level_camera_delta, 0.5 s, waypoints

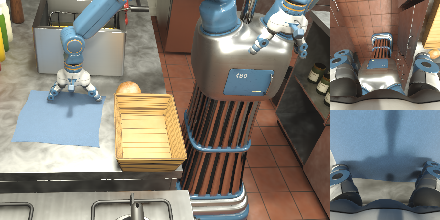R -215 805 1019, 0 100 0, -100 0 -4, 115, tips 0 -81 110, 15 80 112, -15 80 112. L 388 488 926, 0 100 0, -99 0 -12, 115, tips 0 72 116, 15 -71 117, -15 -71 117. Camera 825, 8 63 77, 99 -12 0

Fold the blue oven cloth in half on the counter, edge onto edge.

R500511500500499500500t500500501i500500500m500500500 L500500500
